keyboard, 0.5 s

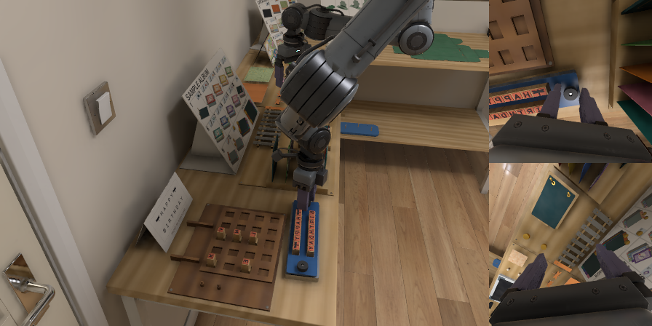R 150 525 1220, 0 100 0, -84 0 -55, 94. L 157 696 788, 0 100 -1, 53 0 85, 36. Base. Camera 735, -1 58 81, 100 2 0

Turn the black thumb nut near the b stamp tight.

L> a1 f1 q33
